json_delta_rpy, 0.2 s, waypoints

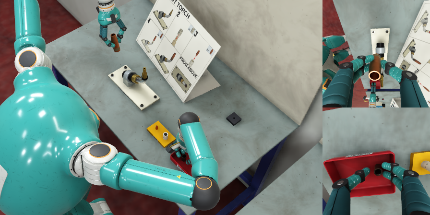R 409 -250 831, 0 0 -100, 0 100 0, 27, tips 0 -23 145, 12 20 146, -12 22 147. L 414 243 1027, 0 -26 -97, 100 0 0, 13, tips 0 16 145, 12 -12 146, -12 -16 146. Base. Camera -132 -826 2233, 35 47 -81, 82 -57 2

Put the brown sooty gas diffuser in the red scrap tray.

{"right": {"position": {"x": 0.0, "y": -1.0, "z": 19.8}, "grip": 0.22, "thumb": {"thumb_x": 0.0, "thumb_y": -0.4, "thumb_z": 0.0}, "index": {"index_x": 0.0, "index_y": 3.0, "index_z": 1.0}, "middle": {"middle_x": 0.0, "middle_y": -0.4, "middle_z": 0.1}}, "left": {"position": {"x": 0.2, "y": 0.0, "z": 0.7}, "rotation": {"roll": 0.5, "pitch": -0.1, "yaw": 0.0}, "grip": 0.00, "thumb": {"thumb_x": 0.0, "thumb_y": -30.0, "thumb_z": -16.1}, "index": {"index_x": 0.0, "index_y": 21.0, "index_z": -10.0}, "middle": {"middle_x": 0.0, "middle_y": 30.0, "middle_z": -16.0}}, "base": {"forward": -0.7, "left": -0.4, "turn_left": 0.0}}
